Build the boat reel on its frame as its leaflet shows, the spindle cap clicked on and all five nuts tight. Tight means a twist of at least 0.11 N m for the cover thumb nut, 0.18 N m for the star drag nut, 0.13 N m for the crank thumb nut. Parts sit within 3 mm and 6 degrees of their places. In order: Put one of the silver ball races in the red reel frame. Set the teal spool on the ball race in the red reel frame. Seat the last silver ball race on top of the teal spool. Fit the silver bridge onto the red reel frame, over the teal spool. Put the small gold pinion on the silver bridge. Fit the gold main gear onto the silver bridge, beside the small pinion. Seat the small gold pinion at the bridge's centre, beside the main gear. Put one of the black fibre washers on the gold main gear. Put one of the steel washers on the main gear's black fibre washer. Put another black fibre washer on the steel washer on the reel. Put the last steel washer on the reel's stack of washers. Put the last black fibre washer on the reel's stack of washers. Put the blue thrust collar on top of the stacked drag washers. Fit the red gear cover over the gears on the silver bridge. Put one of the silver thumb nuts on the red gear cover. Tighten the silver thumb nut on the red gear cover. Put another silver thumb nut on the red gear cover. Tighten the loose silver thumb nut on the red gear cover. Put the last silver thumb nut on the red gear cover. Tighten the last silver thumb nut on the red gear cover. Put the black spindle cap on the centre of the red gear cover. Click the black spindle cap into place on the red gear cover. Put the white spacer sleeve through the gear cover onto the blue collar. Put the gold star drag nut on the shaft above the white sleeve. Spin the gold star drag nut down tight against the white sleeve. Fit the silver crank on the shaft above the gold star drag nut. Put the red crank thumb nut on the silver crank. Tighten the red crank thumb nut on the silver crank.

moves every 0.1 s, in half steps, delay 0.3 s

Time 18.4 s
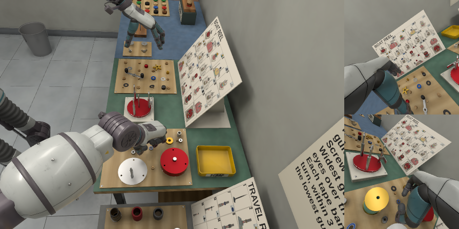C551 R494675352500600499577500563012t524535634i526580635m508554593e397603252 L481639455500600500400500492119t521514652i530370654m506370654e375590539

hold
hold
R500502500
R502510502
R504520504
R504528504
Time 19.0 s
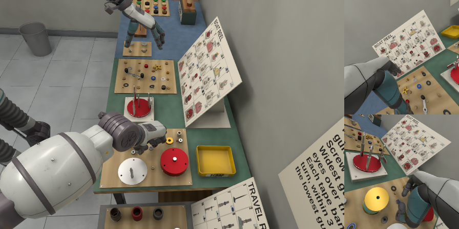C551 R494675352500600499578500563010t524537633i526580635m508554593e397603252 L481639455500600500400500492119t521514652i530370654m506370654e375590539

R504530502
R504526502
R502518500
R500510500
Ri500500501
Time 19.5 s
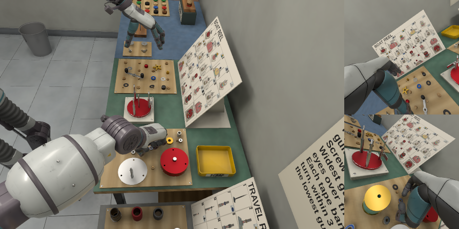C551 R495680352500600500578500563010t524537633i526580635m508554593e397605254 L481639455500600500400500492119t521514652i530370654m506370654e375590539

hold
Rt500501500
Rt500504500i500496501
R498504500
Rt500504500
Ri500496501
